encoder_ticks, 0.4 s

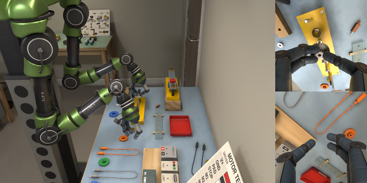R joints -24 -15 134 -36 -97 -128, 373 -163 116, 0 -1 -100, -77 64 -1, 24, tips 0 -21 146, 12 20 146, -12 20 146. L joints 9 -20 133 22 -78 152, 378 221 88, -1 -5 -100, 92 -38 1, 6, tips 0 12 129, 12 -10 130, -12 -13 131. Torso joints 596. Base. Camera 499 -1005 851, -9 85 -51, 100 7 -5
1777,1882,3569,1639,945,592,24,0,-21,146,12,20,146,-12,20,146,2153,1819,3559,2302,1157,3774,6,0,12,129,12,-10,130,-12,-13,131,596,0,0,2048

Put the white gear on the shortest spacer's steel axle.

1777,1882,3569,1639,945,592,24,0,-21,145,12,21,146,-12,20,146,2154,1820,3553,2306,1158,3766,0,0,9,127,12,-9,129,-12,-8,128,596,0,0,2048
